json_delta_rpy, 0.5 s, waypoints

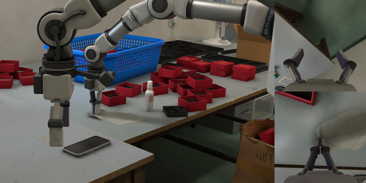R 643 -500 765, -2 2 -100, -81 59 3, 2. L 680 247 960, 0 0 -100, 0 100 0, 96. Camera 569 1085 1297, -5 -96 -28, -100 4 3

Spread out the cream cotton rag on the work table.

{"right": {"position": {"x": -6.1, "y": 3.7, "z": 4.9}, "rotation": {"roll": -0.4, "pitch": -0.6, "yaw": 0.0}, "grip": 0.04}, "left": {"position": {"x": 0.1, "y": -0.2, "z": 0.2}, "rotation": {"roll": 0.0, "pitch": -0.1, "yaw": 0.0}}}
